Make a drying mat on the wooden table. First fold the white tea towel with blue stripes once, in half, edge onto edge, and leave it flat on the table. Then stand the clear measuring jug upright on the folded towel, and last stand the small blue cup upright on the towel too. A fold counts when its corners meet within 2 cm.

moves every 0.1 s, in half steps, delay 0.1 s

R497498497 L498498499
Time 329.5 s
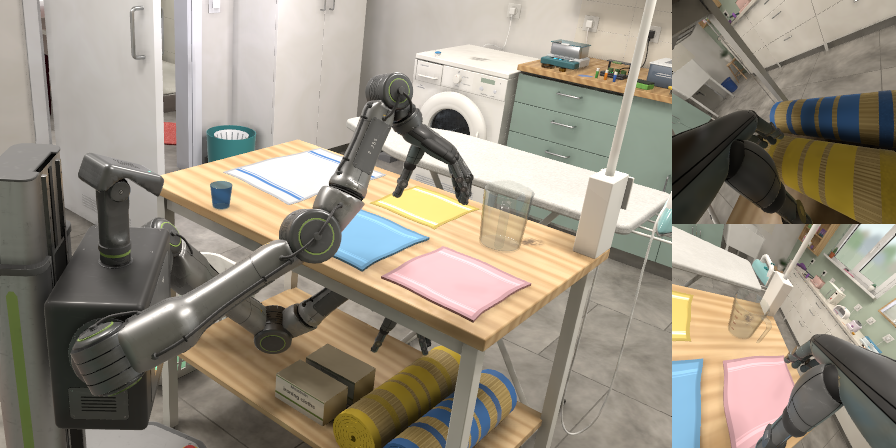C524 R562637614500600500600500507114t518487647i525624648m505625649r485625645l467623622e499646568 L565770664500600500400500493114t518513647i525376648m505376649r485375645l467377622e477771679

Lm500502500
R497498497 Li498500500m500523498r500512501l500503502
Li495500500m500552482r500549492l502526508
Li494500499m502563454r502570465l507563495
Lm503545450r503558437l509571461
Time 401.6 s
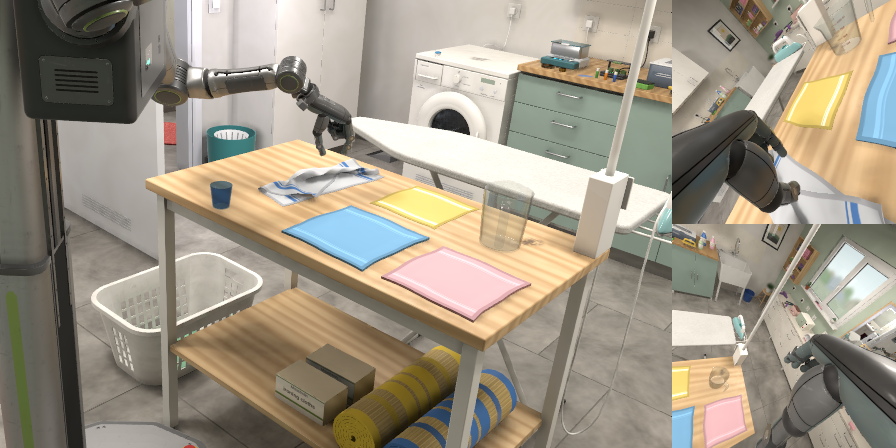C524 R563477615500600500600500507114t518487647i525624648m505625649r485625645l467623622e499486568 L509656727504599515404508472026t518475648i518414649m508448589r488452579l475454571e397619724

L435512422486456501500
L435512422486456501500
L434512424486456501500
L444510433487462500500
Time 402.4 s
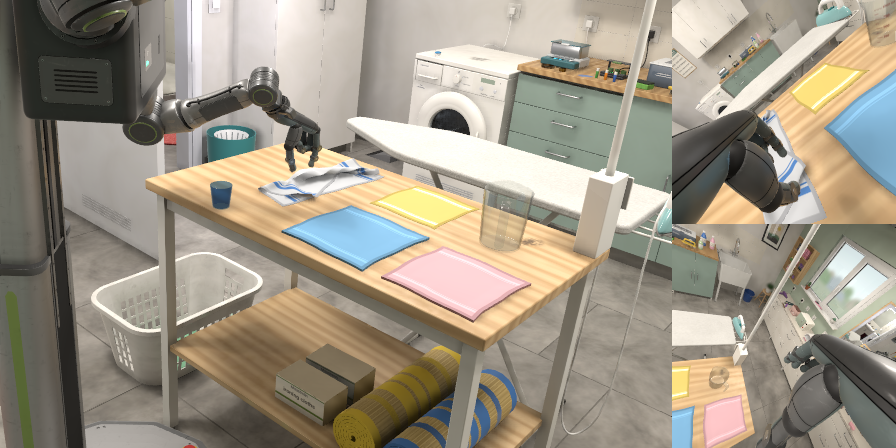C524 R563477614500600500600500507114t518487647i525624648m505625649r485625645l467623622e499486568 L490659705502600502426503433026t518475648i518414649m508448589r488452579l475454571e389635699

hold
hold
hold
hold
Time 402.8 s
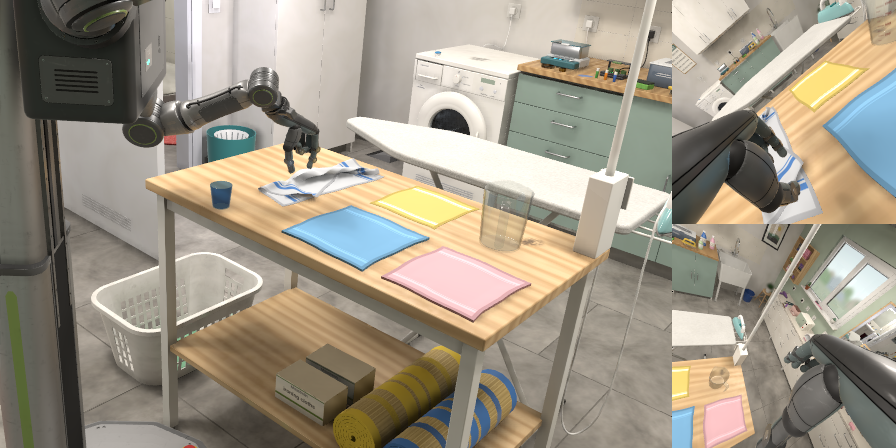C524 R563477615500600500600500507114t518487647i525624648m505625649r485625645l467623622e499486568 L490659705501600501426502433026t518475648i518414649m508448589r488452579l475454571e389635699

hold
L498500499
L498500499
hold
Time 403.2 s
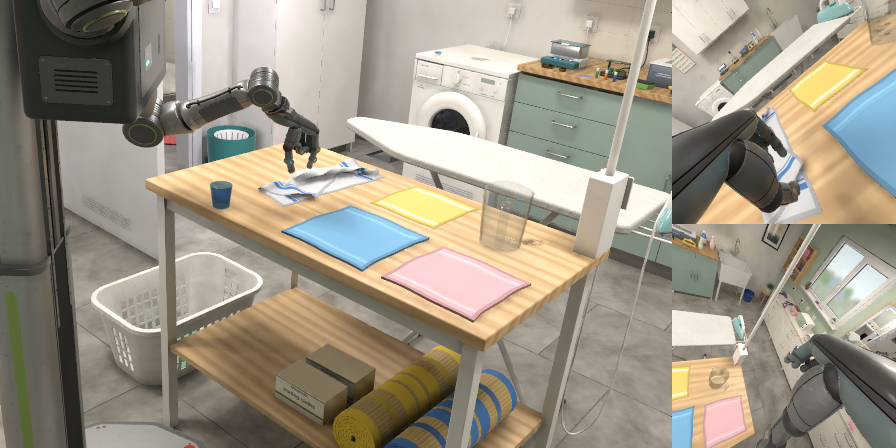C524 R563477614500600500600500507114t518487647i525624648m505625649r485625645l467623622e499486568 L490659705501600501426502433026t518475648i518414649m508448589r488452579l475454571e389635699

hold
L502506501501492498500
L505516507501484498500
L509528513503474500500
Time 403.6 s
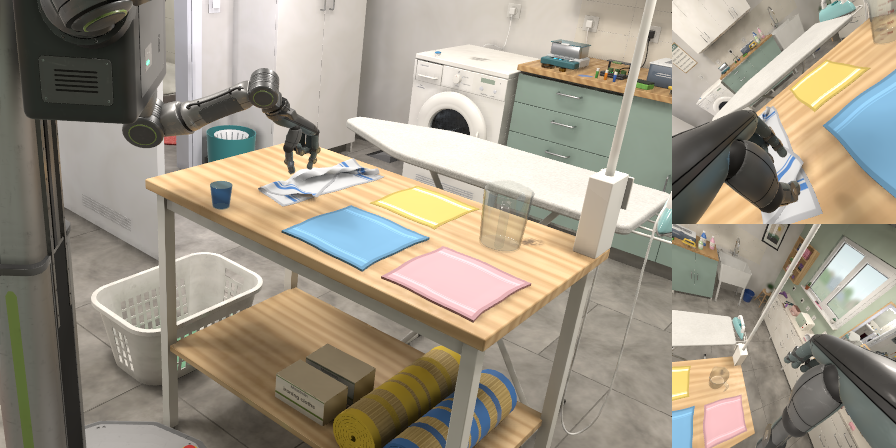C524 R563477615500600500600500507114t518487647i525624648m505625649r485625645l467623622e499486568 L490660705502600501428502431026t518475648i518414649m508448589r488452579l475454571e389635699

L513538519503468500500
L516544522504462498500
L516546524504462498500
L514548523504462498500
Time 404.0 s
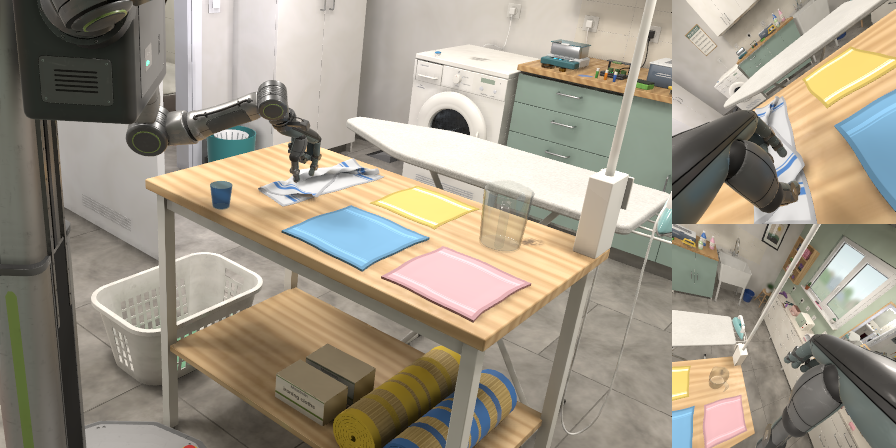C524 R563477614500600500600500507114t518487647i525624648m505625649r485625645l467623622e499486568 L493668709502600503445503417026t518475648i518414649m508448589r488452579l475454571e394639691

L513546519504466498500
L508544512504476498500
L503540505
L500534500501496498500
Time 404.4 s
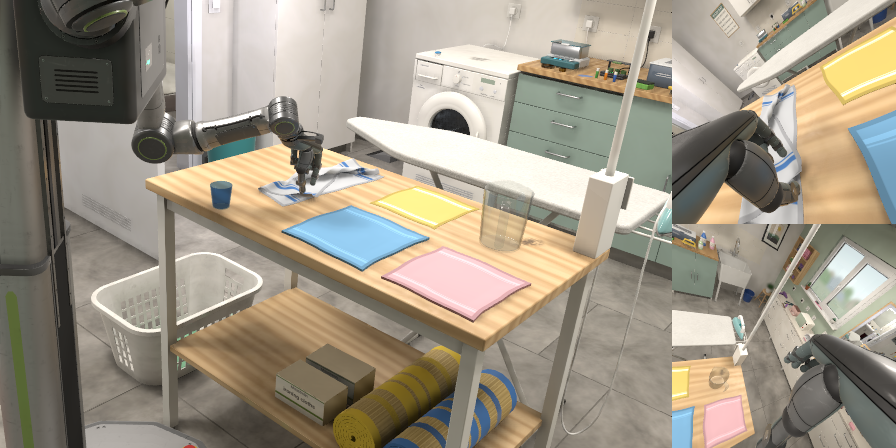C524 R563477615500600500600500507114t518487647i525624648m505625649r485625645l467623622e499486568 L495676712502600504458505409026t518475648i518414649m508448589r488452579l475454571e398641687

L498530499
L497518497
L498508499
hold
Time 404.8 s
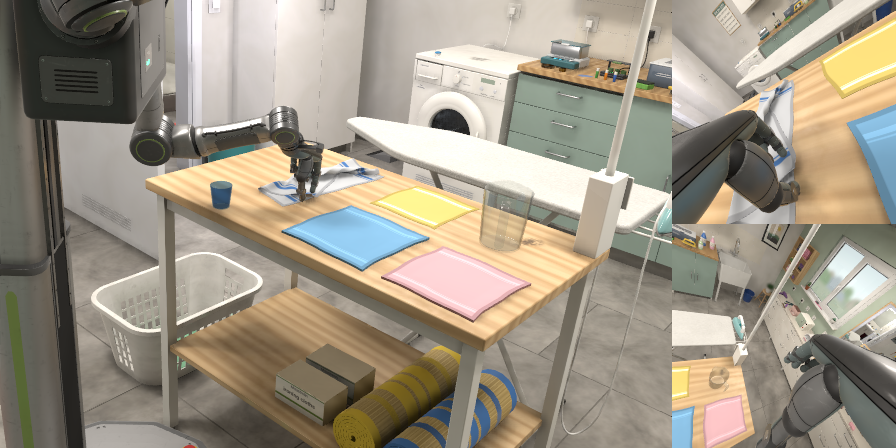C524 R563477615500600500600500507114t518487647i525624648m505625649r485625645l467623622e499486568 L495681713502600505459505409026t518475648i518414649m508448589r488452579l475454571e397642684

hold
hold
hold
hold
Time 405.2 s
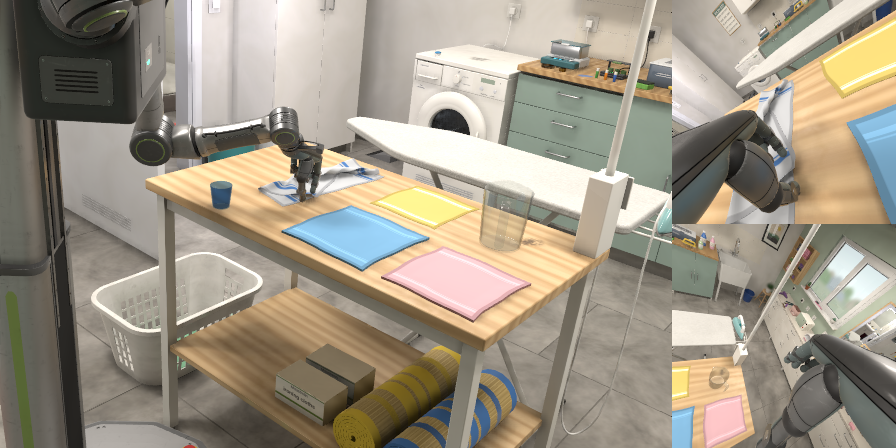C524 R563477615500600500600500507114t518487647i525624648m505625649r485625645l467623622e499486568 L496681713502600505459505409026t518475648i518414649m508448589r488452579l475454571e397642684

hold
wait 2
L499498502t500497500i500504500
L499498504t500496500i500506500
L500498506t500496500i500506500
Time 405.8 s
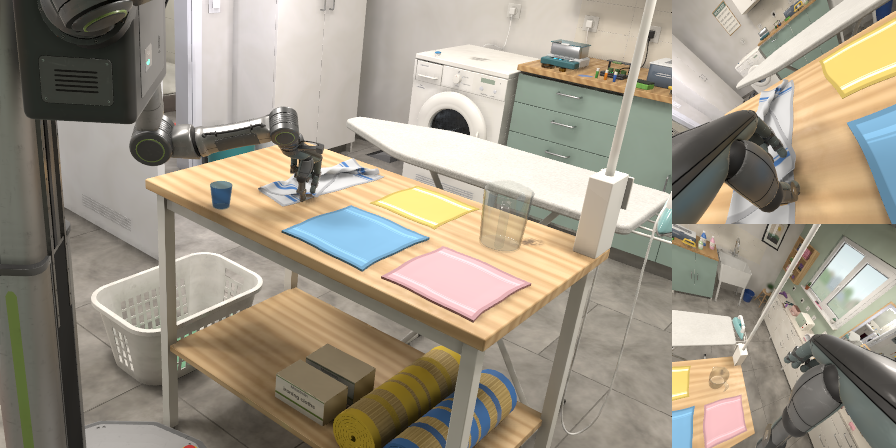C524 R563477614500600500600500507114t518487647i525624648m505625649r485625645l467623622e499486568 L496681713502600505459505409022t518472648i518417650m508448589r488452579l475454571e397642685

L500498506t500496500i500506499
L500498506t500497500i500506500
L500496506t500497500i500505500
L500496506t500496500i500504500
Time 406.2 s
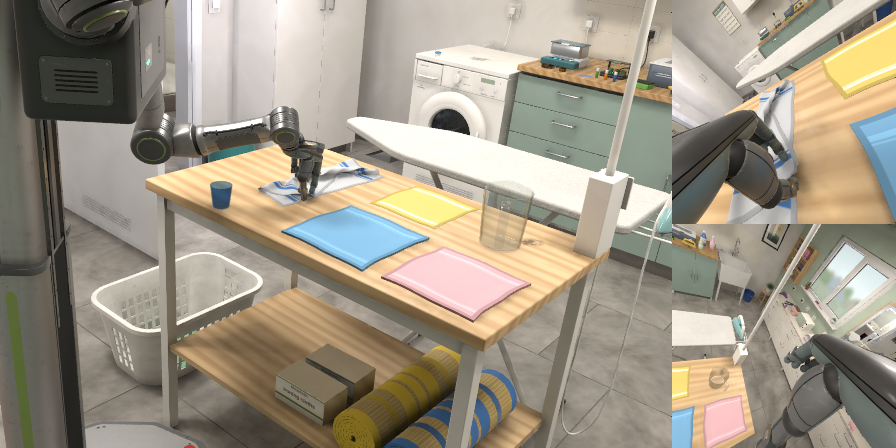C524 R563477615500600500600500507114t518487647i525624648m505625649r485625645l467623622e499486568 L496681714502600504459505409015t518468648i518424649m508448589r488452579l475454571e397641686

L502498507i501506500
L502498507t500496500
L500498506t500496500i501505500
L500498506t499496500i500506500
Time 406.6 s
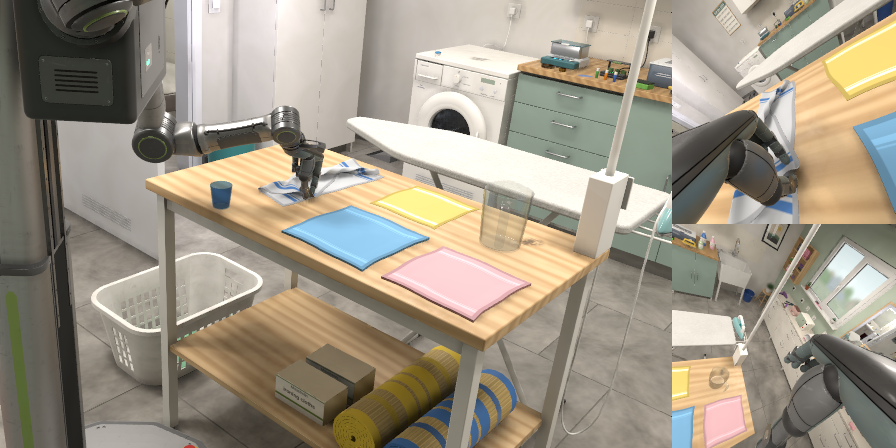C524 R563477615500600500600500507114t518487647i525624648m505625649r485625645l467623622e499486568 L496681716502600505459505409007t518464648i519430650m508448589r488452579l475454571e398641688

L502498504t499496500
Lt500496500i501506500
Lt500495500i501506499
Lt500495500i501506499
